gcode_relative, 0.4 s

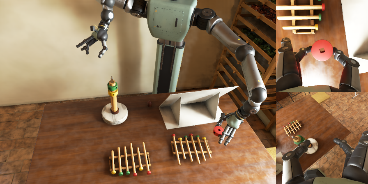R 591 -306 402, 74 -5 -68, -7 -100 0, 65, tips 0 -43 144, 23 103 129, 0 40 146, -23 100 131. L 592 487 74, 15 -41 -90, -95 -32 -1, 50, tips 0 35 144, 23 -89 140, 0 -33 146, -23 -81 144. Base. Camera 1437 282 1036, -69 -25 -68, -36 93 2

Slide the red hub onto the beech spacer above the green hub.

T1 G91 G1 X0.0 Y0.0 Z0.0 A0.0 B0.0 C0.0 S66.0
T2 G91 G1 X-0.2 Y-2.4 Z35.7 A2.8 B-4.3 C-8.6 S35.3
